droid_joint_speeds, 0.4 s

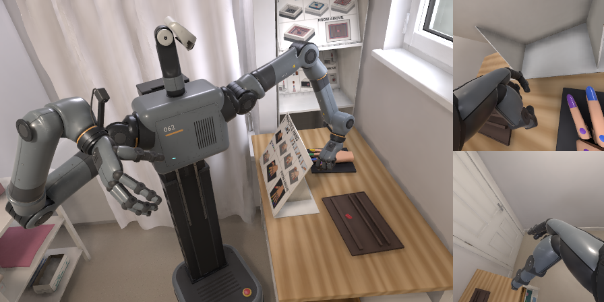R joints 28 69 23 122 -93 91 -89, 449 -187 576, 23 77 -59, 88 -43 -22, 96, tips 17 -13 122, 29 106 123, 6 107 125, -18 107 121. L joints -12 115 -74 94 7 47 9, 168 581 84, 0 18 -98, -19 97 18, 17, tips 17 -23 107, 26 -70 108, 6 -44 75, -13 -40 66. Torso joints 756. Base. Camera 965 -244 953, -76 33 -56, 46 88 -11

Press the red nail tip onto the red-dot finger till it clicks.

[0.00, 0.00, 0.00, 0.00, 0.00, 0.00, 0.00, 0.00, 0.000, 0.000, 0.000, 0.000, 0.000, 0.000, 0.000, 0.000, 0.000, 0.000, 0.000, 0.000, 0.20, -0.17, 0.27, 0.01, 0.10, -0.25, 0.95, 0.82, 0.000, 0.000, 0.000, 0.000, 0.000, 0.000, 0.000, 0.000, 0.000, 0.000, 0.000, 0.000, 0.000, 0.000, 0.000, 0.000]
